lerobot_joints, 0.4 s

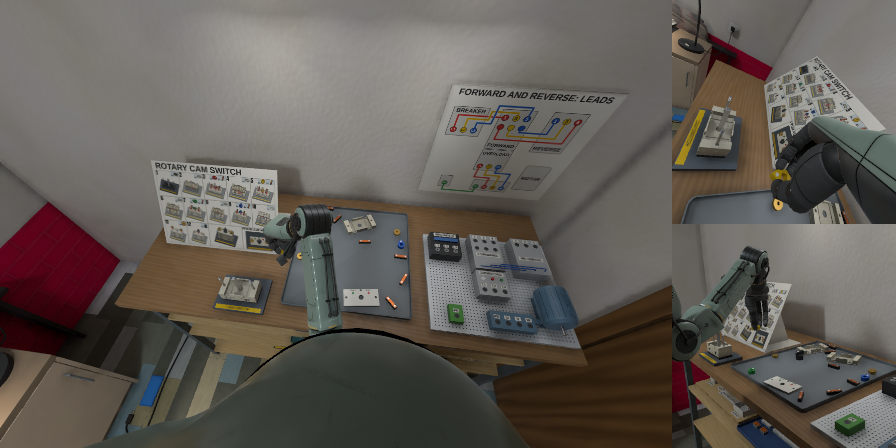R joints -21 11 116 23 -97 -33, 502 259 127, 1 -1 -100, 46 89 -1, 16, tips 20 40 147, 28 73 149, 5 76 150, -17 71 146. Torso joints 725. Base. Camera 103 16 833, 60 13 -79, 21 -98 0
{"j1.pos": -20.6, "j2.pos": 10.6, "j3.pos": 116.5, "j4.pos": 23.4, "j5.pos": -97.2, "j6.pos": -32.9, "grip.pos": 14, "thumb_x.pos": 20.3, "thumb_y.pos": 40.2, "thumb_z.pos": 147.5, "index_x.pos": 27.5, "index_y.pos": 73.5, "index_z.pos": 149.2, "middle_x.pos": 4.8, "middle_y.pos": 76.3, "middle_z.pos": 149.7, "ring_x.pos": -16.7, "ring_y.pos": 70.5, "ring_z.pos": 145.6, "t1.pos": 724.6, "forward.pos": 0.0, "left.pos": 0.0, "turn_left.pos": 0.0}

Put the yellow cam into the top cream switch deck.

{"j1.pos": -28.2, "j2.pos": 10.4, "j3.pos": 119.0, "j4.pos": 23.5, "j5.pos": -99.0, "j6.pos": -30.7, "grip.pos": 1, "thumb_x.pos": 20.2, "thumb_y.pos": 45.4, "thumb_z.pos": 146.2, "index_x.pos": 27.1, "index_y.pos": 71.4, "index_z.pos": 148.5, "middle_x.pos": 5.0, "middle_y.pos": 73.2, "middle_z.pos": 148.7, "ring_x.pos": -16.7, "ring_y.pos": 70.5, "ring_z.pos": 145.6, "t1.pos": 724.6, "forward.pos": 0.0, "left.pos": 0.0, "turn_left.pos": 0.0}
